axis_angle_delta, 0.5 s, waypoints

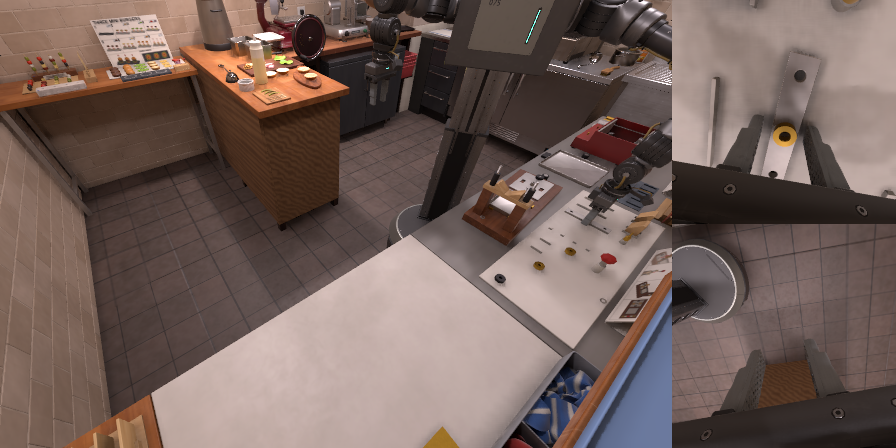R 431 -350 1182, 0 0 -100, 89 -45 0, 42. L 410 470 882, 0 0 -100, 86 -50 0, 43. Base. Camera 1437 -86 1580, -65 -27 -71, -39 92 0

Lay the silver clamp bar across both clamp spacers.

right position: 0.0 0.0 0.0
left position: 0.1 0.0 0.0; rotation: -0.74 -0.67 0.00 0.1; gripper: 0.0
base: 0.0 0.0 0.0
